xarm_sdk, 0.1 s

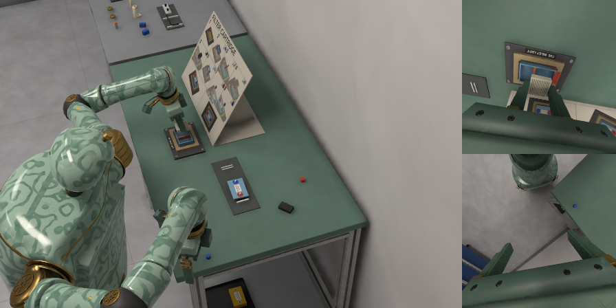R 410 -40 207, 0 0 -100, 0 100 0, 110. L 188 587 74, 18 10 -98, -48 88 0, 38. Base. Camera 739 -895 1461, -18 69 -70, 98 21 -5
right.set_servo_cartesian([410.1, -39.7, 207.0, -180.0, -0.1, 180.0])
right.set_gripper_position(850)
left.set_servo_cartesian([187.5, 587.3, 74.5, -180.0, 12.0, -151.4])
left.set_gripper_position(290)
base.move(0.0, 0.0, 0.0)

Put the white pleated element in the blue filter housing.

right.set_servo_cartesian([410.3, -39.7, 207.2, -180.0, 0.0, 180.0])
left.set_servo_cartesian([181.4, 593.1, 71.0, -180.0, 12.0, -150.5])
left.set_gripper_position(226)
